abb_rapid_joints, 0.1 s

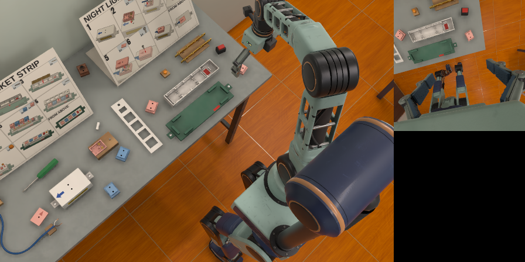R joints 20 11 -9 115 2 54 -31, 386 -196 247, 0 0 -100, 0 -100 0, 138. Torso joints 386. Base. Camera 23 483 1467, 23 -29 -93, -68 -73 6
MoveAbsJ [20.2,11.4,-9.5,115.0,2.2,53.8,-30.9], vmax, fine, tool0;
g_MoveTo 138.0;
Set_torso [385.9];
Set_base [0.0,0.0,0.0];

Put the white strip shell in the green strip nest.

MoveAbsJ [20.2,11.3,-9.5,115.1,2.3,53.7,-30.9], vmax, fine, tool0;
Set_base [3.8,-6.6,0.8];
